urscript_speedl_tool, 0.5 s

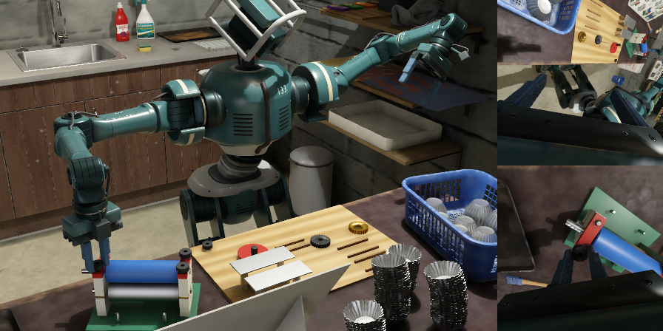R -318 702 1043, -1 100 0, 73 1 68, 25. L 478 505 1626, -51 79 -35, -72 -61 -32, 110. Base. Camera 851, 0 42 91, 100 0 0

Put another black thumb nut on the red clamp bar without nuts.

speedl(in_tool([0.001, 0.000, 0.000, 0.00, -0.01, 0.02]), a=5) # right
rq_move(162) # right
speedl(in_tool([0.000, 0.000, 0.000, 0.00, 0.00, 0.00]), a=5) # left
rq_move(0) # left
set_base([0.000, 0.000, 0.000])
